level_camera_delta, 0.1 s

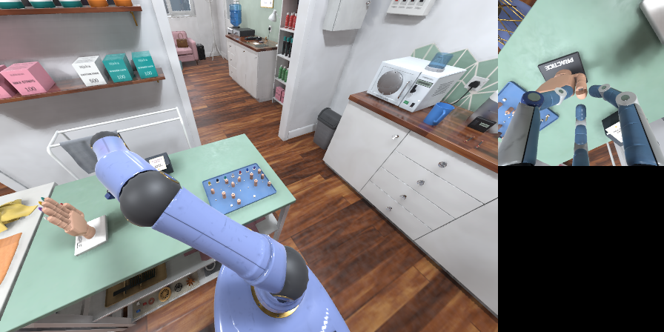R -410 555 378, -1 100 0, -71 -1 70, 29, tips 0 -23 146, 20 11 147, -20 11 146. Base. Camera 732, 0 72 69, 100 0 0

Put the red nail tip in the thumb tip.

R519475513500504499493t500504500i496498500m504498500
